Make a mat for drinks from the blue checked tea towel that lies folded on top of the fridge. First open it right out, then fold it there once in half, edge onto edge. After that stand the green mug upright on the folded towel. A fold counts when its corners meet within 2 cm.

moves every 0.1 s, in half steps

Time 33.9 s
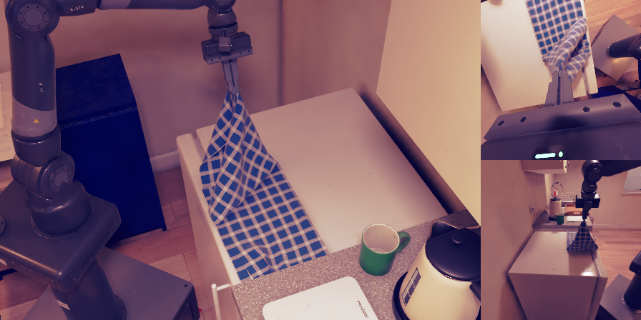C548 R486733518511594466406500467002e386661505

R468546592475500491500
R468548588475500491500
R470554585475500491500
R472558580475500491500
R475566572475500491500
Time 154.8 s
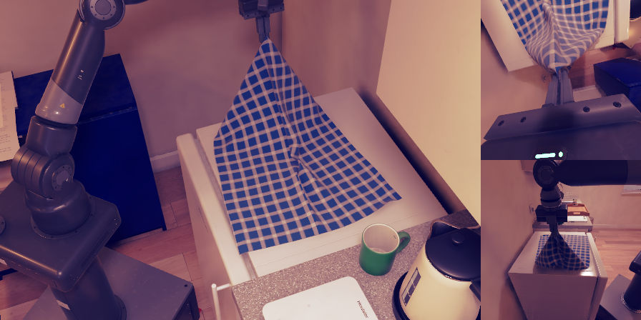C548 R506736571506598483405500467003e410687544

R528478420517500506500
R528482420516500507500
R529484422515500505500
R525484428512500504500e518490465
R519486441510500504500e517494474
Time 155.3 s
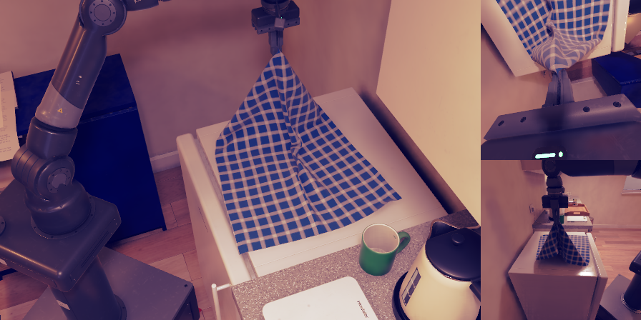C548 R513731551501600497406500467003e415681532

R512492465
R504496488503500501500
R500500500
hold
hold
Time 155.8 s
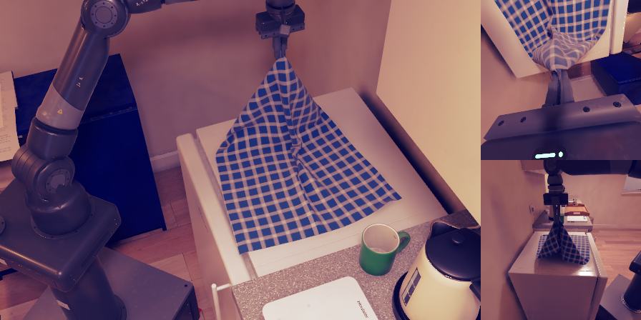C548 R515730546500600500406500467003e416681529

hold
hold
hold
hold
hold
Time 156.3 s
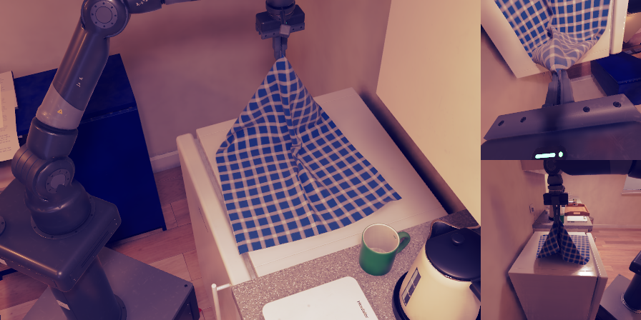C548 R515730546500600500406500467003e416681529

hold
hold
hold
hold
hold
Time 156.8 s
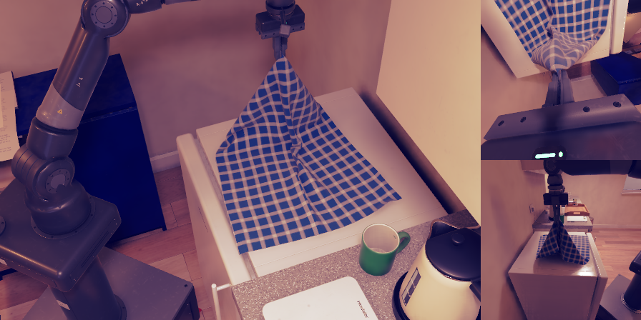C548 R515730546500600500406500467003e416681529

hold
hold
hold
hold
hold
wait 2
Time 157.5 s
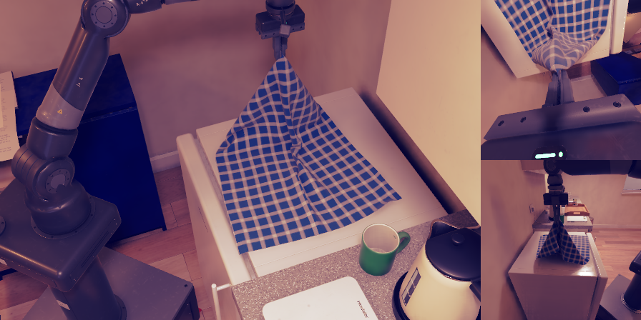C548 R515730546500600500406500467003e416681529

hold
R509506473504500500500
R519514445510500503500
R527522427512502504500
R527530427513500506500
R525540428515500505500
